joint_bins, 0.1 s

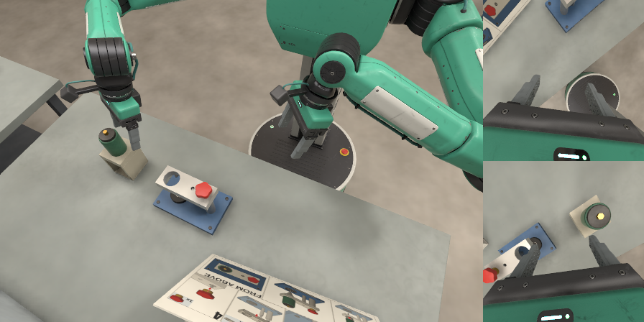R joints 86 55 -77 104 -104 95 70, 624 -329 214, 24 -10 -97, -40 -92 -1, 86. L joints 77 31 -62 122 -100 99 36, 488 54 241, 20 -23 -95, -76 -65 0, 80. Torso joints 605. Base. Camera 867 151 776, -44 -27 -85, -45 89 -5

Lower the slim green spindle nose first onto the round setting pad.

125 139 129 131 126 119 110 200 128 128 128 128 128 128 128 185 128 128 128 128
